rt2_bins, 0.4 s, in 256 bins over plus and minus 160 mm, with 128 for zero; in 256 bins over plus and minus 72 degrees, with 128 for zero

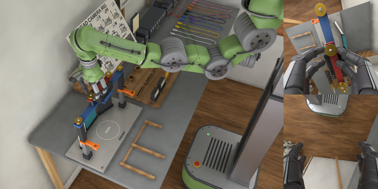R 84 -368 70, 0 0 -100, 98 17 0, 126, tips 18 -74 147, 18 74 147, -18 74 147, -18 -74 147. L 572 487 324, 0 0 -100, 95 -30 0, 27, tips 19 21 147, 18 -22 147, -18 -21 147, -18 21 147. Base. Camera 83 1096 1133, 29 -61 -73, -90 -43 0

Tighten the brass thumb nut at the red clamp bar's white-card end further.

0 128 128 128 128 128 128 0 128 128 128 128 128 128 128 128 128 128 128 128 128 128 128 128 128 127 237 127 118 122 128 144 119 128 143 120 128 113 120 128 128 128
